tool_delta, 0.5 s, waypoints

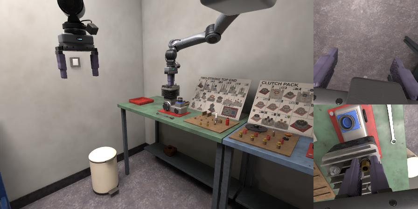R 106 172 1269, 0 100 -1, -77 0 -64, 19. L -258 41 577, 0 100 0, 70 0 71, 94. Base. Camera 403, 0 25 97, 100 1 0

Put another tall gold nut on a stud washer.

R584515499500499435508 L500500500
